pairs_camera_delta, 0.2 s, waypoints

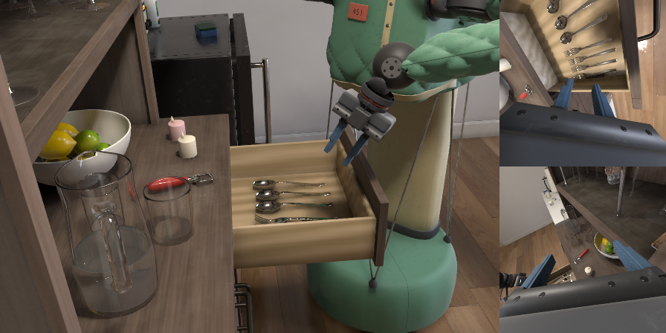R -160 -419 1083, -22 82 -53, -95 -7 30, 110. L 183 -28 1061, -44 77 47, 77 59 -25, 35. Camera 707, -5 -87 -49

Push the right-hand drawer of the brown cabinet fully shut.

R: position x=+1 y=+0 z=-1 rotation rx=+0.0 ry=+0.0 rz=+0.1 | L: position x=+99 y=+12 z=+21 rotation rx=+15.8 ry=-8.6 rz=-8.5
